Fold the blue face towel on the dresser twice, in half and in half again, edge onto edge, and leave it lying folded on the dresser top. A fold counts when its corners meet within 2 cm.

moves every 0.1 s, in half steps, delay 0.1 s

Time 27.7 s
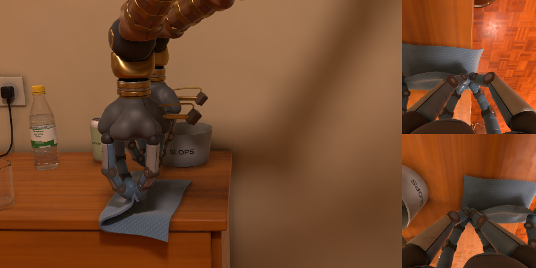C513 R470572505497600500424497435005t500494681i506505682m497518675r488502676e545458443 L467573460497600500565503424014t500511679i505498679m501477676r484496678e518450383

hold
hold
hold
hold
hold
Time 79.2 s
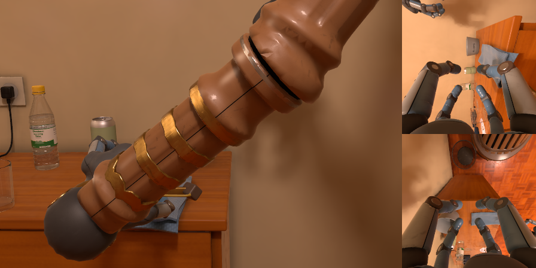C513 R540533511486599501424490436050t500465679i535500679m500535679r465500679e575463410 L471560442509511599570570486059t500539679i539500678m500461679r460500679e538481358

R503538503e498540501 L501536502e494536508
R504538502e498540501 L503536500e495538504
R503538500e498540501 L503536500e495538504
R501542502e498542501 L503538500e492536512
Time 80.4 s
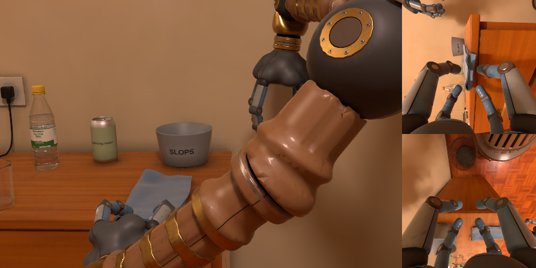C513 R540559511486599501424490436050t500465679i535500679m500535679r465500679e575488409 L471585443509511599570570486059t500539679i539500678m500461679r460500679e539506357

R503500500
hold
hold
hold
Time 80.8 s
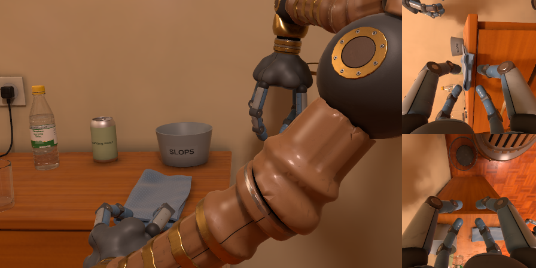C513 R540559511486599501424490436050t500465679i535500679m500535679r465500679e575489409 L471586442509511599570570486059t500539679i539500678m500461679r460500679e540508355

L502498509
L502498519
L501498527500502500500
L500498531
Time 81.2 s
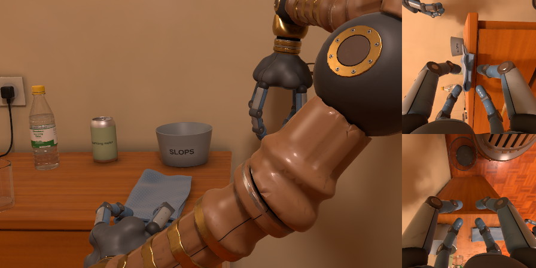C513 R540559511486599501424490436050t500465679i535500679m500535679r465500679e575489409 L471586444509510599570570486059t500539679i539500678m500461679r460500679e540508356

L499498534500502500500
L500498531
L501496527498502501500
L502496522
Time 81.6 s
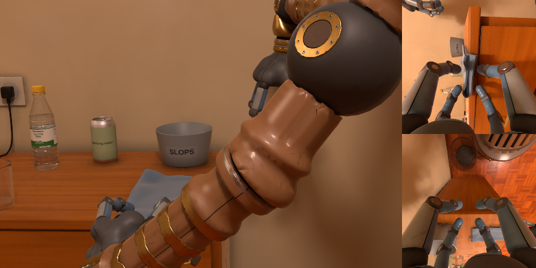C513 R540559511486599501424490436050t500465679i535500679m500535679r465500679e575489409 L470586452511510599570570485059t500539679i539500678m500461679r460500679e534504367

L502496512
hold
hold
Lt500497500i498500500m500502500r500500501
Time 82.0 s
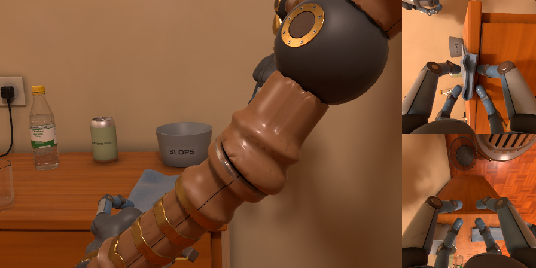C513 R540559511486599501424490436050t500465679i535500679m500535679r465500679e575489409 L470586453511511599569570485059t500539679i539500678m500461679r462500678e533503370

Lt500495500i496500500m500504500r503500501
Lt500495500
Lt500495500i496500500m500504500r503500501
Lt500495500i496500500m500504500r504499500
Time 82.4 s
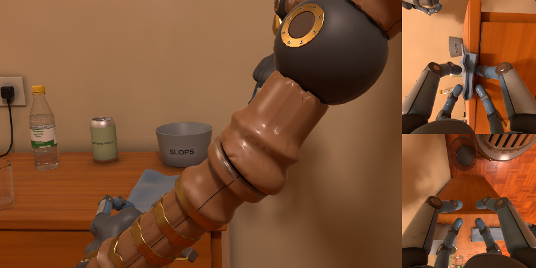C513 R540559511486599501424490436050t500465679i535500679m500535679r465500679e575489409 L469587453510511599569570485050t500534679i536500678m500464679r464501679e533503370

Lt500495500i496500500m500504500r505499500
L509492505t500495500i496500500m500504500
Lt500495500i496500500m500504500r505500500
Lt500495500i496500500m500504500r505500500
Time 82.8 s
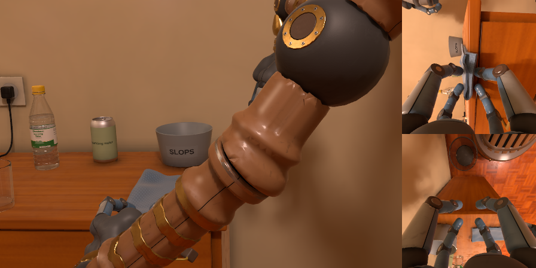C513 R540559511486599501424490436050t500465679i535500679m500535679r465500679e575489409 L469587453510511599569570485039t500528679i531500679m500469679r467501679e533503369

Lt500495500i496500500m500505500r505499500
Lt500495500i496500500m500505500r505499500
Lt500495500i495500500m500505500r505499500
Lt500495500i495500500m500505500r505499500
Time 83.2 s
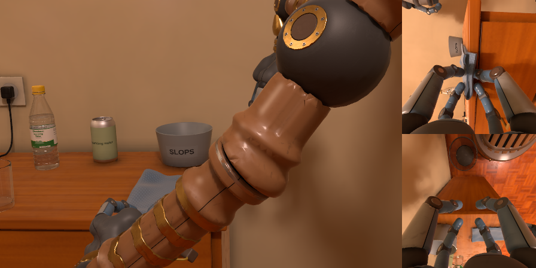C513 R540559511486599501424490436050t500465679i535500679m500535679r465500679e575489409 L469587453510511599569570485028t500521679i527500679m500474679r470501679e533503369

Lt500495500i495500500m500505500r506499500
Lt500495500i495500500m500505500
Lt500495500i495500500m500506500r506500500
Lt500494500i494500500m500506500r506500500
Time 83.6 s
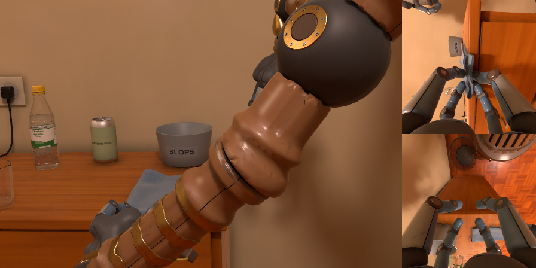C513 R540559511486599501424490436050t500465679i535500679m500535679r465500679e575489409 L469587453510511599569570485019t500516679i523500679m500478680r473500679e533503369

Lt500494499i493500499m500507499r506499499
Lt500494500i492500499m500508499r506499500
Lt500493499i491501498m500509498r506500499
Lt500493499i496501498m500504498r506500500
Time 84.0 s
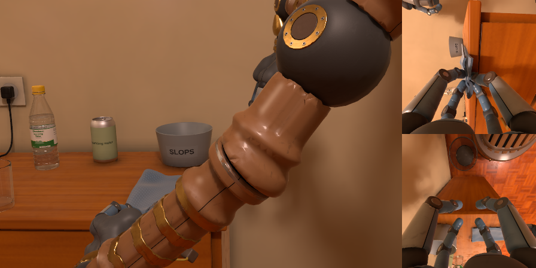C513 R540559511486599501424490436050t500465679i535500679m500535679r465500679e575489409 L469586453511511599569570485011t500511681i520499682m500481681r479500680e533503369

Lt500491499r507500499
Lt500491499r508499499
Lt500496498r508500498
Lt500498497r509500498
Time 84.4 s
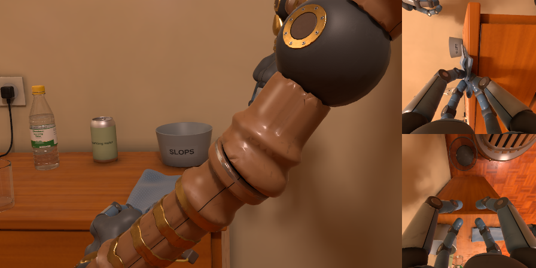C513 R540559511486599501424490436050t500465679i535500679m500535679r465500679e575489409 L470587452511511599569570484007t500508682i522497681m501481681r483500681e533503369

Lt500496497i493503497m499506497r506500497
Lt500487495i485502493m499513493r513500493
Lt500481491i477502487m499521488r520498487
Lt500479488i472503483m499526484r525499484
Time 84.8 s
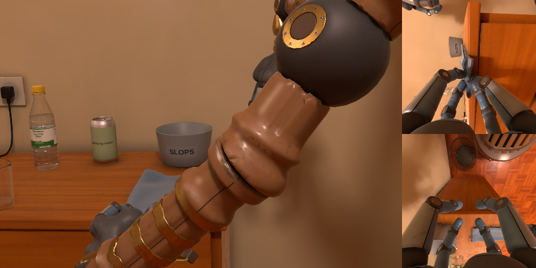C513 R540559511486599501424490436050t500465679i535500679m500535679r465500679e575489410 L470587453511511599569570484005t500506681i521497681m501482680r486501680e533503369

Li473504484
hold
Lm499525485
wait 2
L504494507496502498500
L504488507492502499500
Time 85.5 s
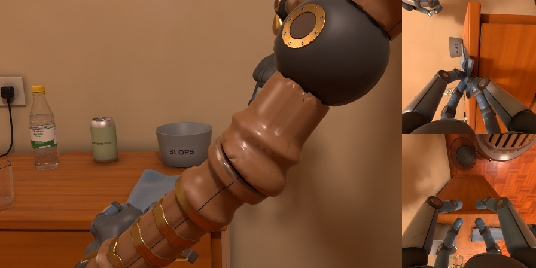C513 R540559511486599501424490436050t500465679i535500679m500535679r465500679e575489410 L470586453511511599569570484003t500504680i519496680m501482680r487500679e533503369

L507478512488498502500t500481489
L508468516487498503500
L508462519481500502500
L506460526477500503500
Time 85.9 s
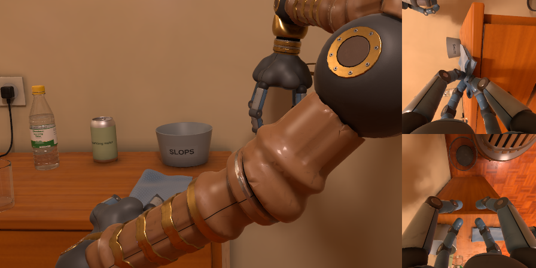C513 R540559511486599501424490436050t500465679i535500679m500535679r465500679e575489410 L470582454512521597569569477002t500504681i519496680m501483680r486500679e543509351

L505458525474498503500
R501500502 L503456529471498503500e492484449
L504456533470500504500r523500485e470470457
L506456542468500502500e453458468
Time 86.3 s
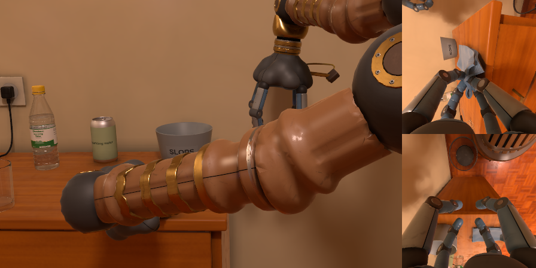C513 R540559511486599501424490436050t500465679i535500679m500535679r465500679e575489410 L471574460510542590567564463002t500504681i519496680m501483679r486500679e542507340

L508456551467500504500i475504485e438448484
L508460563465500505500e421436505
L507464569464500503500e411428526
R503500503 L508470571463500502500e410424548
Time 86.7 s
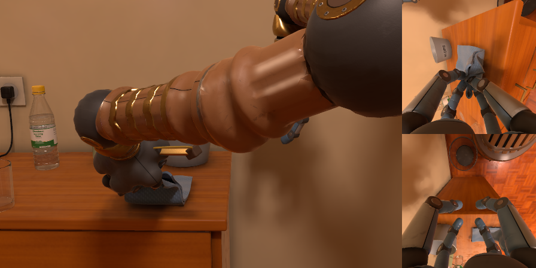C513 R540559511486599501424490436050t500465679i535500679m500535679r465500679e575489409 L472568469509561579565556450002t500505681i519496680m501483679r486501679e531497338

L508476571464498503500e415424569
L507482572464498503500e426428589
L508490571464500503500e439436606
L509498568464500503500e453442616
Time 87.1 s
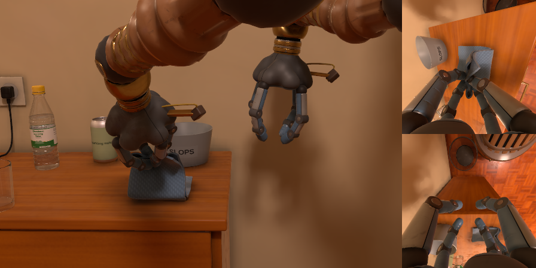C513 R540559511486599501424490436050t500465679i535500679m500535679r465500679e575489409 L473563484507580560565542436002t500505681i519496680m501484679r486501679e513481352

L506502562464500503500e466448623
L507508553465498505500e482456623
L507514546468498505500e493462622
L508518538470500504500
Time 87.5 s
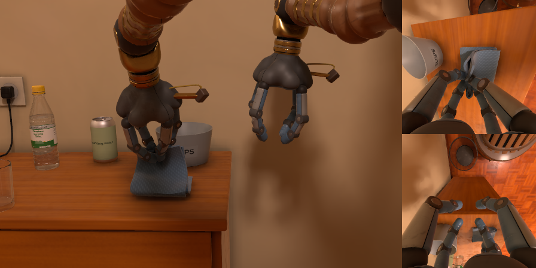C513 R540559511486599501424490436050t500465679i535500679m500535679r465500679e575489409 L474566498504594534564524427002t500505681i519496680m501484679r486501679e506468384

L504520530470500504500
L503522523473500504500
L504522517474500503500
L505522509477500503500
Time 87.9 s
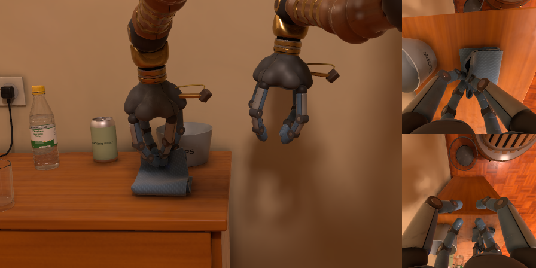C513 R540560512486599501424490436050t500465679i535500679m500535679r465500679e575489409 L475571504502599513563509423002t500505681i519497680m501484679r486501679e511464407

L504520505480500504500
L503512500487500503500
hold
hold
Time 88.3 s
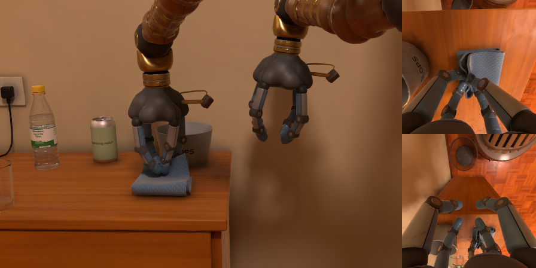C513 R540560512486599501424490436050t500465679i535500679m500535679r465500679e575489409 L475575505501600501563500422002t500506681i518497680m501484678r486501679e517464417

hold
hold
L500498497
L499498496
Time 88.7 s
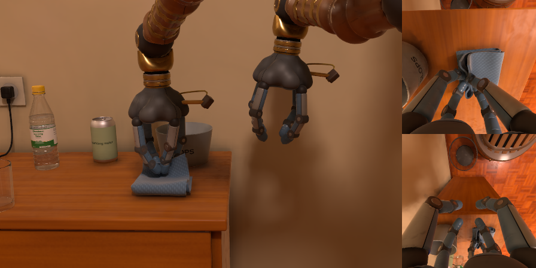C513 R540560511486599501424490436050t500465679i535500679m500535679r465500679e575489409 L475575505501600501563500422002t500506681i518497680m501484678r486501679e517464417

hold
hold
hold
L502486490
